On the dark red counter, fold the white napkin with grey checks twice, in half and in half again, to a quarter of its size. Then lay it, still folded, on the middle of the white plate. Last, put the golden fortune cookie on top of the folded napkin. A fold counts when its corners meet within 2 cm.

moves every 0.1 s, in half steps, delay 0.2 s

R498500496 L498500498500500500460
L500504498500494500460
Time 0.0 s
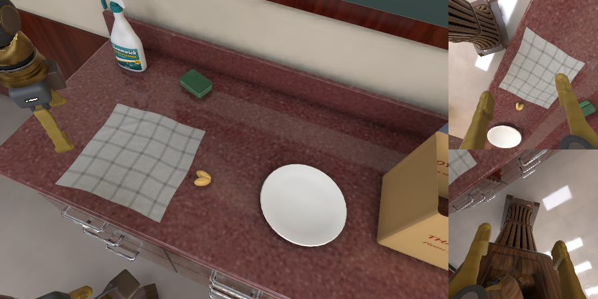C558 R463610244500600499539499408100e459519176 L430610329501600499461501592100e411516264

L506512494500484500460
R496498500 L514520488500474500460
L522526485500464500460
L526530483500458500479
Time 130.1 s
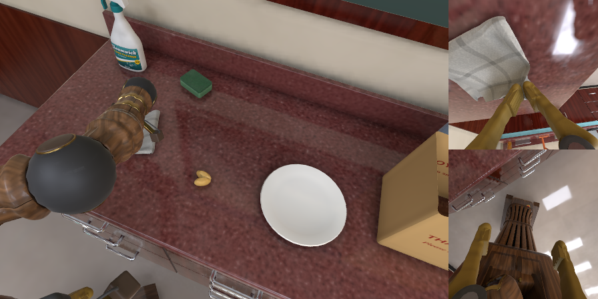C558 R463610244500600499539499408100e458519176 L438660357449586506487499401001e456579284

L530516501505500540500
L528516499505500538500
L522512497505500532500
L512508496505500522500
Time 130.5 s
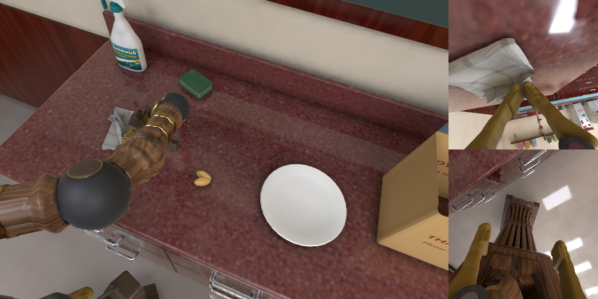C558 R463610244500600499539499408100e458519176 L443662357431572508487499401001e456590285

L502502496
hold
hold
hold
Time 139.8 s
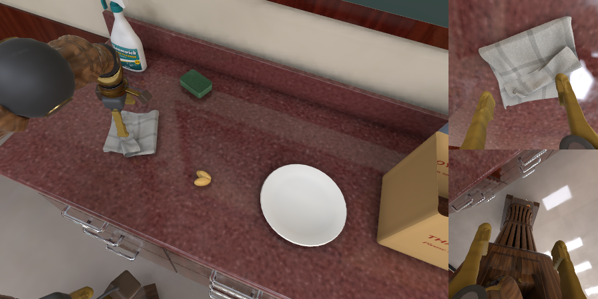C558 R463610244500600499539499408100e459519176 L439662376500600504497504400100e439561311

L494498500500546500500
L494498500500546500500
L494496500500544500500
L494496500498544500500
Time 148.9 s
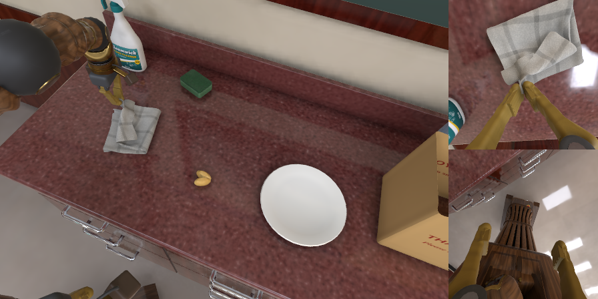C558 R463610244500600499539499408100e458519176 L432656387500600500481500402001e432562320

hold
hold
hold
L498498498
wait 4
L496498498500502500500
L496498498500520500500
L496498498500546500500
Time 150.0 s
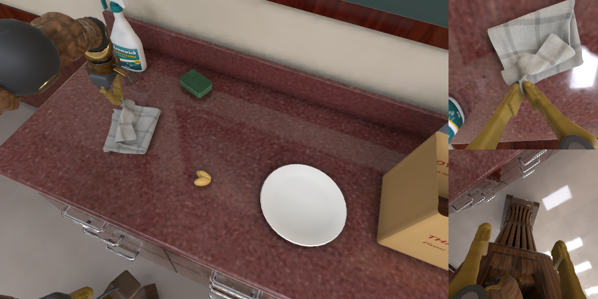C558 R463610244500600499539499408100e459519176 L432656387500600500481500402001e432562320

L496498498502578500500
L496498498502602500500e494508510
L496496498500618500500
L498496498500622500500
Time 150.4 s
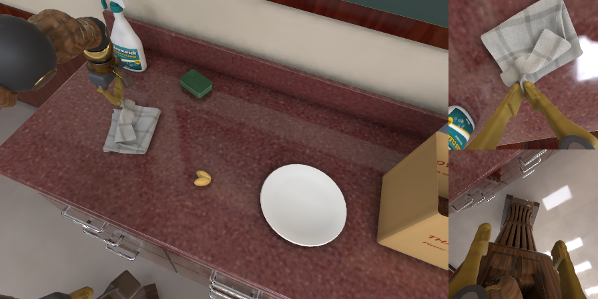C558 R463610244500600499539499408100e459519176 L432656387500600500453500412001e430560321

L496498498500624500500
L496498498500624500500
L496498498500624500500
L498496498500624500500e485510518
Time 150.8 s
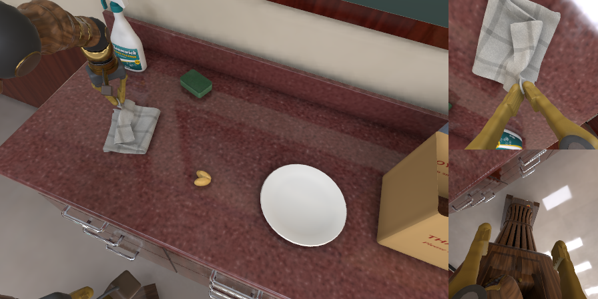C558 R463610244500600499539499408100e459519176 L432656387500600500406500465001e424556324

L498496498500624500500
L496496498500624500500
L496498498500624500500
L496498498500622500500
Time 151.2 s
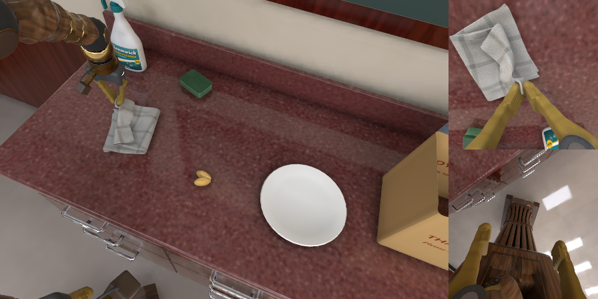C558 R463610244500600499539499408100e459519176 L432656387500600500407500538001e418553327

L496498498500622500500
L496496498500624500500e483518520
L496496498500624500500
L496496498500624500500
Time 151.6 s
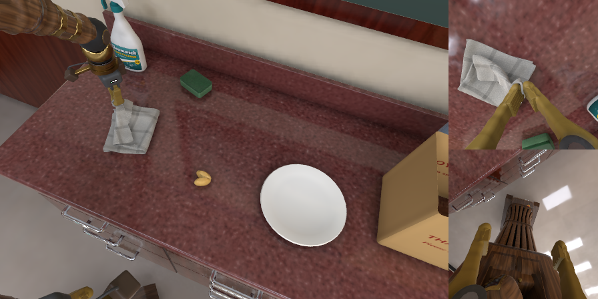C558 R463610244500600499539499408100e459519176 L432656387500600500457500590001e411551330

L496498498500624500500
L496498500500620500500
L496498500500606500500
L496496498500586500500
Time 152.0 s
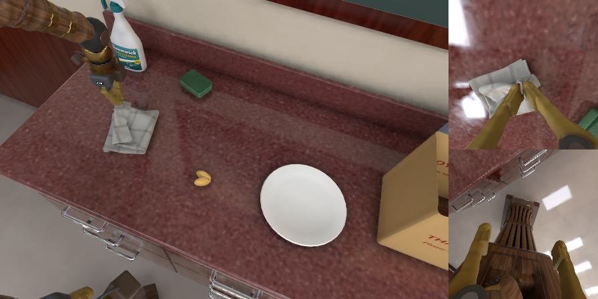C558 R463610244500600499539499408100e459519176 L432656387500600500529500596001e403550333

L496496496500554500500
hold
L496496498500508498500
hold
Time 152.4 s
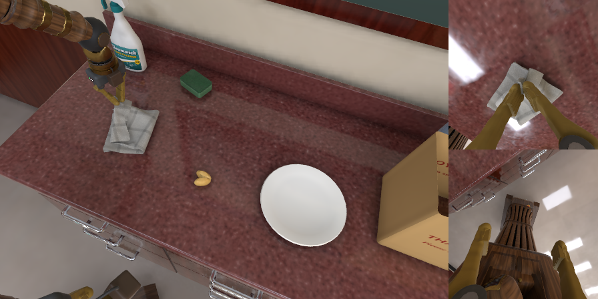C558 R463610244500600499539499408100e459519176 L432656387500600500569500573001e399551335

hold
hold
hold
hold
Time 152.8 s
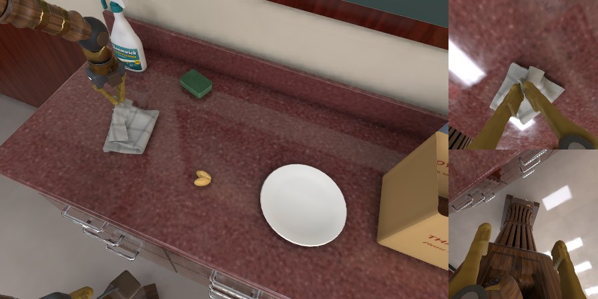C558 R463610244500600499539499408100e459519176 L432656387500600500571500570001e398551335

L494498498500502502500
L492496498502514502500
L490494498502528500500
L488490498500538500500
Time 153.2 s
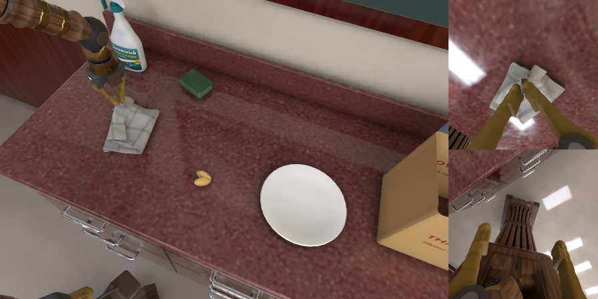C558 R463610244500600499539499408100e459519176 L432656387500600499572500570001e398551335

L484490498500544500500e510520508
L484490498500544500500
L486490498500544500500
L486490498500544500500
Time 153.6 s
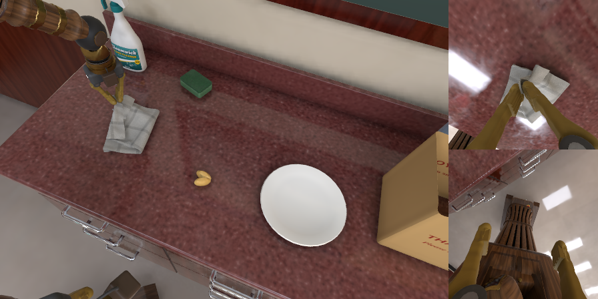C558 R463610244500600499539499408100e459519176 L430655387500600500585500552001e395550336

L486490498500544500500
L486490498502544500500
L486490498502544500500
L486490498500546500500
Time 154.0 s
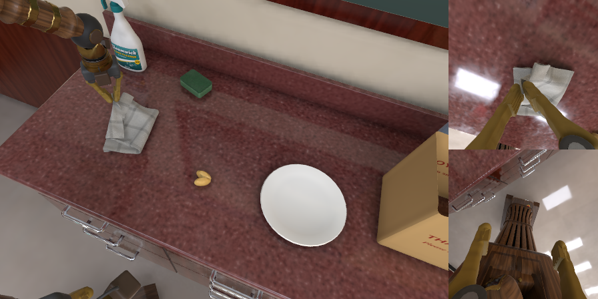C558 R463610244500600499539499408100e459519176 L428654387500600500596500528001e391550337

L484490498500544500500
L484490498500542500500
L486492498500538502500
L490492498500526502500
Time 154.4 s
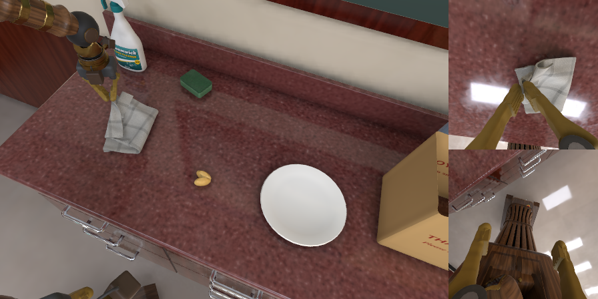C558 R463610244500600499539499408100e459519176 L427653387500600500600500502001e387550337

hold
L494496498
hold
hold
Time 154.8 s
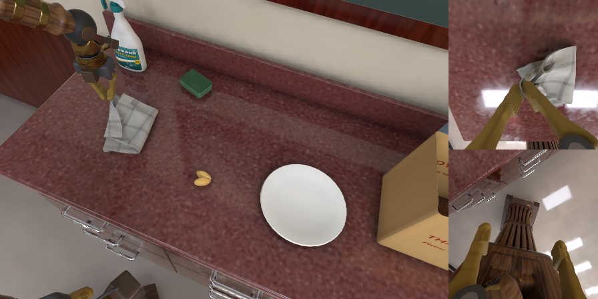C558 R463610244500600499539499408100e459519176 L426652387500600500599500488001e385550338

hold
hold
hold
L496498500502502500500
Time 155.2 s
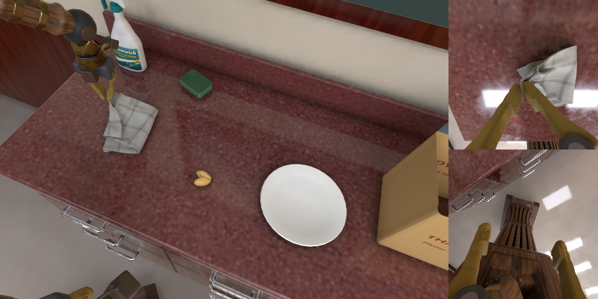C558 R463610244500600499539499408100e459519176 L426652387499600500599501488001e385550338

L498510514502510498500
L501522532500518498500
L499536544500522498500
L497544548500522500500
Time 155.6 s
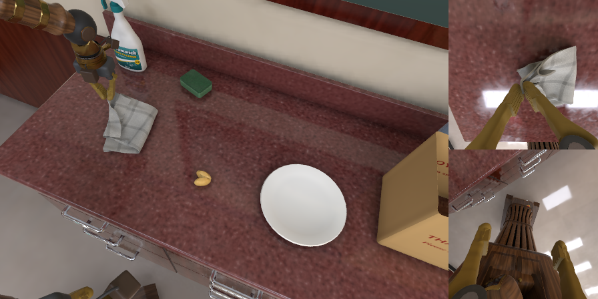C558 R463610244500600499539499408100e459519176 L426652388500600500599500486001e385551338

L495548540502518500500
L493552534502514500500
L491552528502510498500
L489550524502508498500
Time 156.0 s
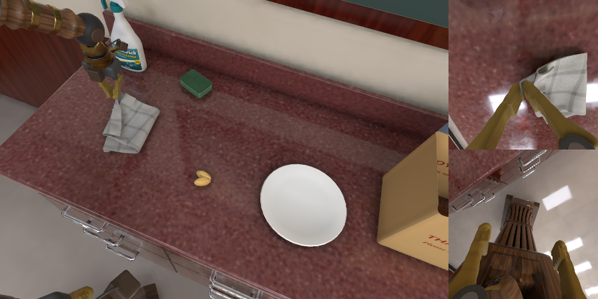C558 R463610244500600499539499408100e458519176 L426661397500600500596500472001e388564344

L490532514
hold
hold
hold
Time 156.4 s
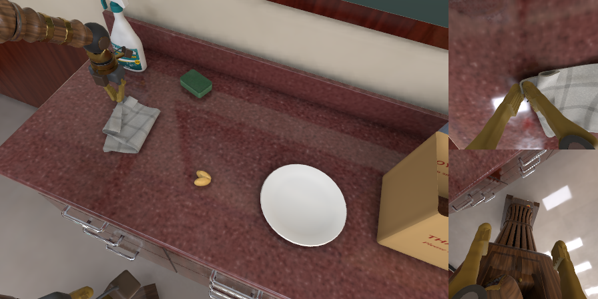C558 R463610244500600499539499408100e458519176 L426670401500600500595500468001e389572346

hold
hold
hold
L496494498
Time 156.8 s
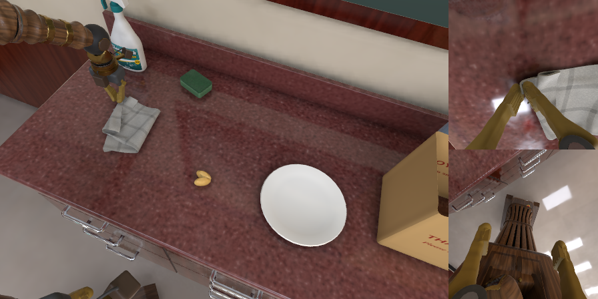C558 R463610244500600499539499408100e459519176 L426670401501600500595499468001e389572346

L498494498
hold
hold
hold
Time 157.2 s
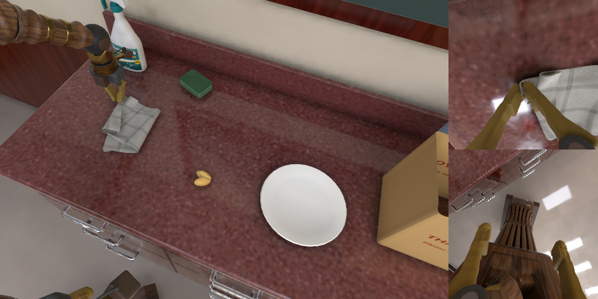C558 R463610244500600499539499408100e459519176 L426670401501600500595499468001e389572346

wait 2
L490500498500500500521
L484504500
L470504505
L456498509
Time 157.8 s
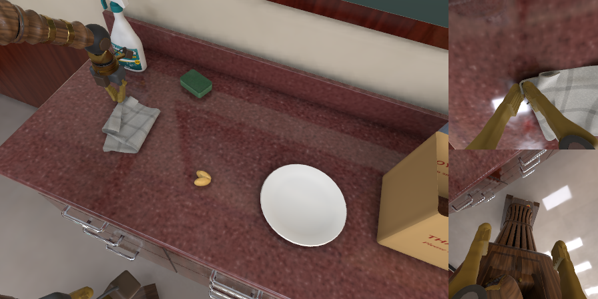C558 R463610244500600499539499408100e459519176 L426670402501600500595499468009e389573346

L446490513
L444480516
L458454509
L478428495
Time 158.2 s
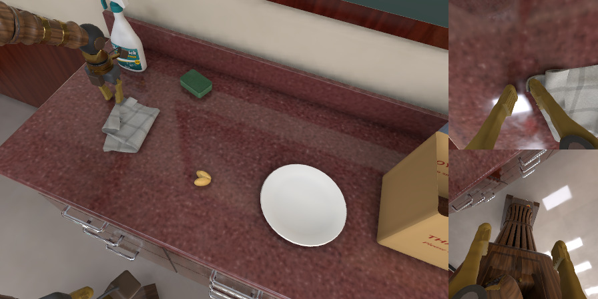C558 R463610244500600499539499408100e459519176 L420671404501600500595499468022e384573346

L503428456502496502500
L522448419500492502500
L533476389500488502500
L537494377500486502500
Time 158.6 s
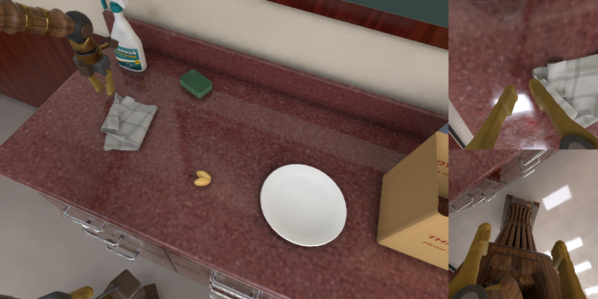C558 R463610244500600499539499408100e459519176 L417661402501600500595499469022e380563344

L539504373500486500500
L539506373498486500500
L539506375498486500500
L535506383498486500500e585470466
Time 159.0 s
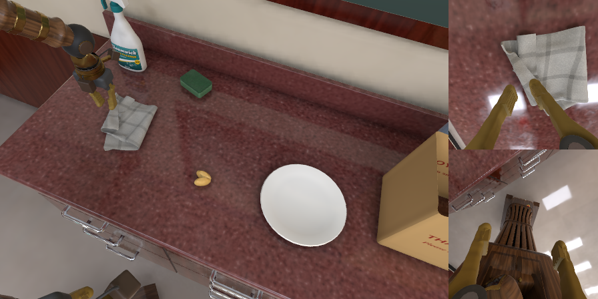C558 R463610244500600499539499408100e459519176 L425661381501600501597500477022e385551338

L531506399498488500500
L524504419498492500500
L513502450
L503500476
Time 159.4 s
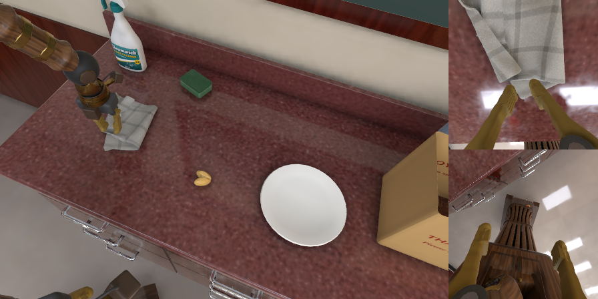C558 R463610244500600499539499408100e459519176 L430662364500600501599500484022e393544332

hold
hold
hold
hold
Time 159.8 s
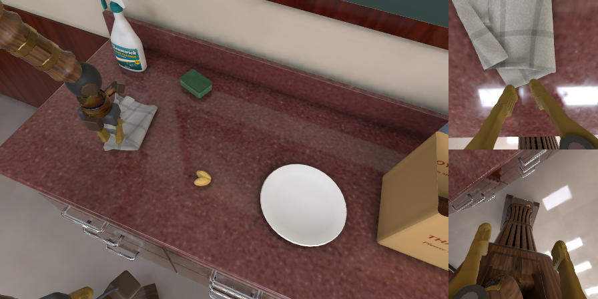C558 R463610244500600499539499408100e459519176 L433662358500600500599500486022e397543330

hold
L494498500
hold
hold
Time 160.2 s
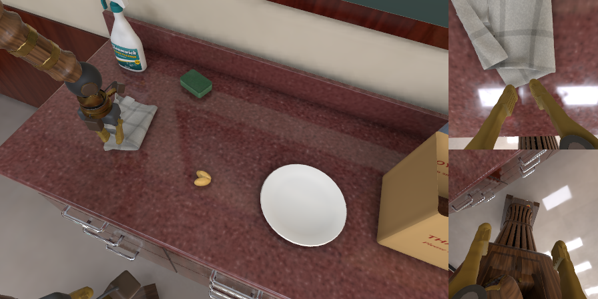C558 R463610244500600499539499408100e459519176 L433662358500600500599500486022e397543330

hold
L502510510502492498506
L509522522502488498500
L511534524502486498500
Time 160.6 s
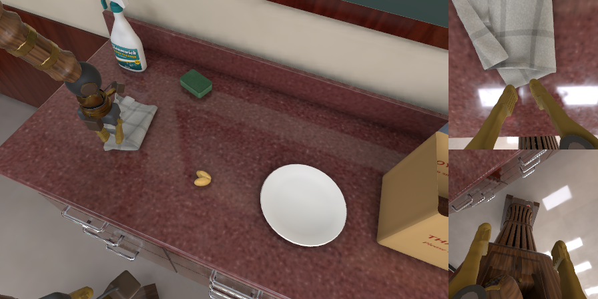C558 R463610244500600499539499408100e459519176 L432662358500600500599499486023e397543331

L506538518500490500500
L502536510
L498530504
L496520500
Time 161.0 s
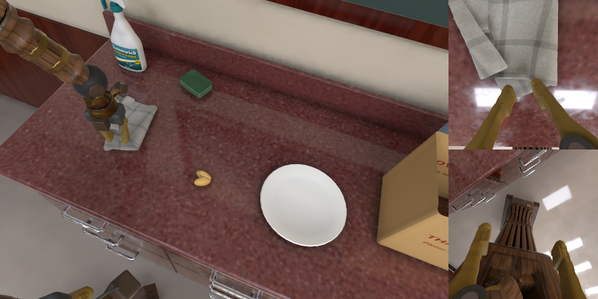C558 R463610244500600499539499408100e459519176 L434668362501600500600499493028e400549334

hold
hold
hold
hold
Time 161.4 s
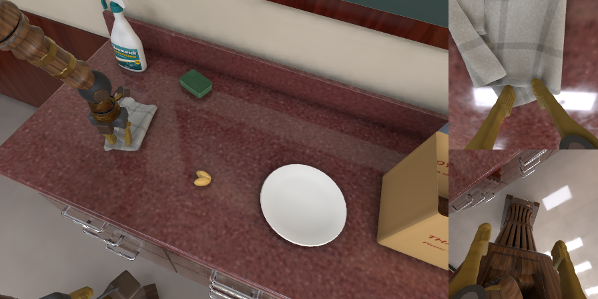C558 R463610244500600499539499408100e459519176 L435672362501600500600499494028e401551335

L512500498500500500532
L526502495
L526502495
hold
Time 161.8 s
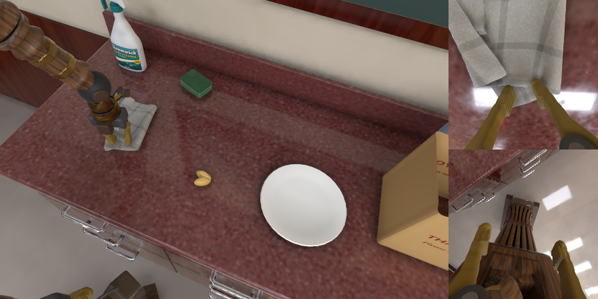C558 R463610244500600499539499408100e459519176 L436671362501600500600499494035e402551334

hold
hold
hold
hold
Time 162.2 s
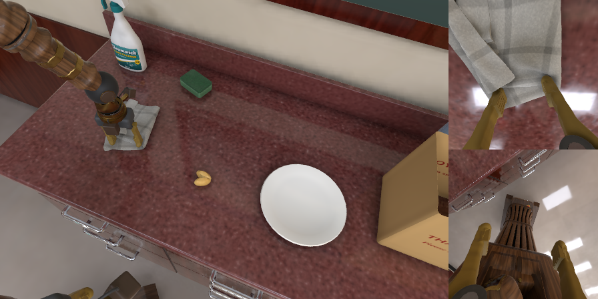C558 R463610244500600499539499408100e459519176 L439671362501600500600499494060e403552334

hold
L496502498500500498500
L498500498500500496500
hold
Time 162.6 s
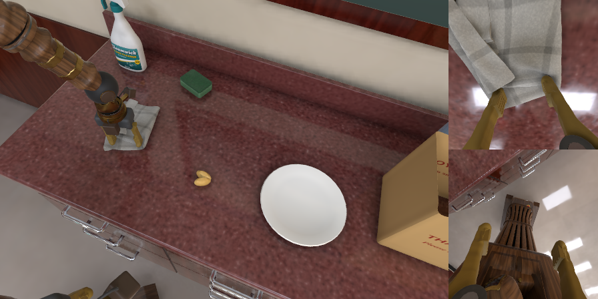C558 R463610244500600499539499408100e459519176 L439671362501600500600499494060e403552334

hold
hold
L512504498500500498532
L524506497
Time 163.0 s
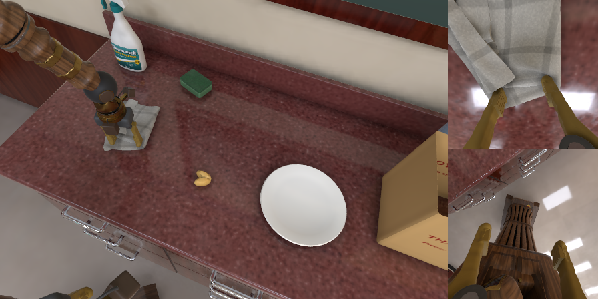C558 R463610244500600499539499408100e459519176 L439671362502600500600498494060e402551334

L524506497
hold
hold
hold
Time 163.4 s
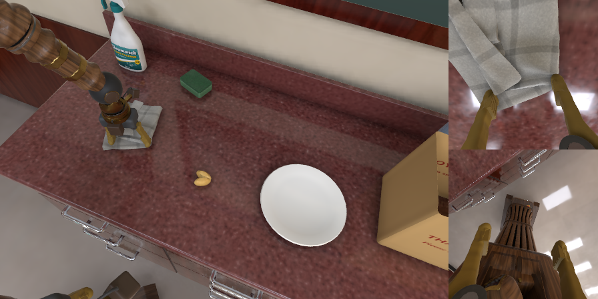C558 R463610244500600499539499408100e459519176 L442672362502600500600498494093e404553334

hold
hold
L498502498
hold
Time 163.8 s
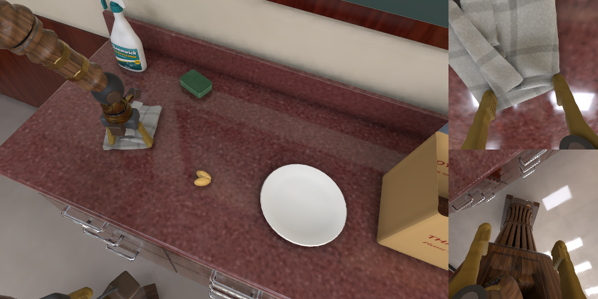C558 R463610244500600499539499408100e459519176 L442672362502600500600498494093e405553334

hold
L498482498
L496462500
L492450514
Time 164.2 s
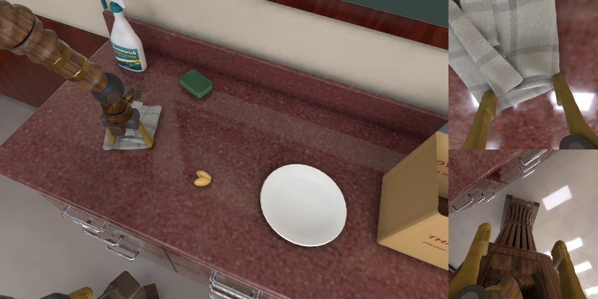C558 R463610244500600499539499408100e459519176 L442672362502600500600498494093e405552334

L487450530500498500500
L478462555500494502500
L472472573500492504500
L470482575500492504500
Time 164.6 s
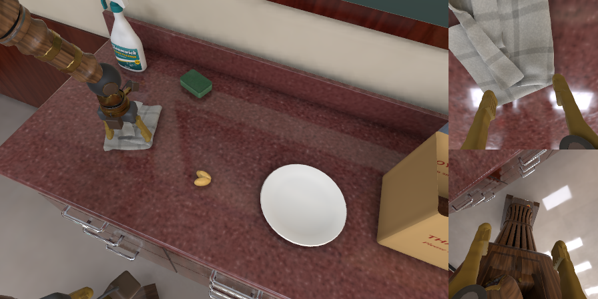C558 R463610244500600499539499408100e459519176 L442665365503600500600497495092e400549334

L474484565500492502500
L481490541
L489492520
hold
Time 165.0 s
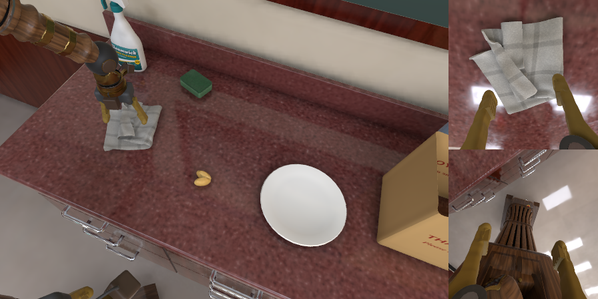C558 R463610244500600499539499408100e459519176 L438662377501600499600499500092e395553337

hold
hold
L494512498502496502464
L492524496502492504500
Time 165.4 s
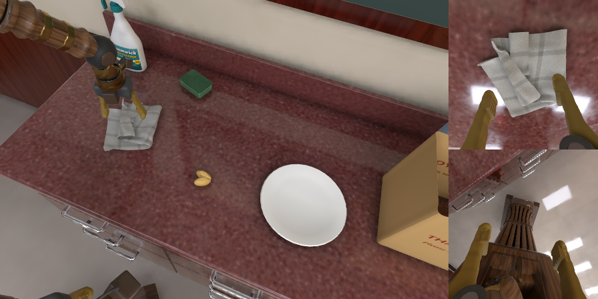C558 R463610244500600499539499408100e459519176 L437661379501600499600499500092e395553337

L490534496502490504500
L492532496502490504500
L492530498
L494524498
